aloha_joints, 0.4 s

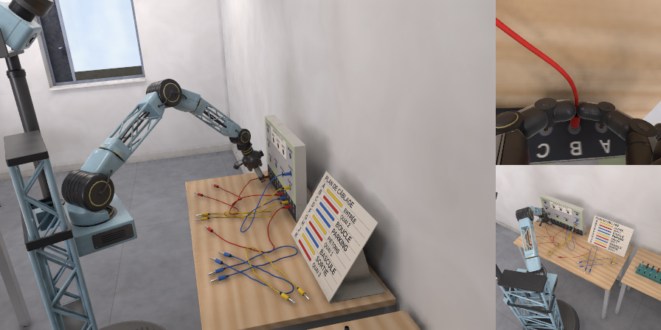R joints -27 54 -16 80 9 26 -59, 925 225 35, 39 -2 -92, 30 95 10, 0, tips 0 -15 157, 30 122 159, 0 8 159, -30 121 161. Torso joints 471. Base. Camera -82 -1439 888, 45 81 -37, 86 -51 -7
[-0.463, 0.951, -0.272, 1.393, 0.156, 0.447, -1.029, 0.00, 0.000, -0.015, 0.157, 0.030, 0.122, 0.159, 0.000, 0.008, 0.159, -0.030, 0.121, 0.161, 0.471, 0.000, 0.000, 0.000]

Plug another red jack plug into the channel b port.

[-0.440, 0.978, -0.264, 1.333, 0.153, 0.477, -1.037, 0.00, 0.000, -0.003, 0.150, 0.030, 0.109, 0.169, 0.000, -0.010, 0.147, -0.030, 0.109, 0.169, 0.471, 0.000, 0.000, 0.001]
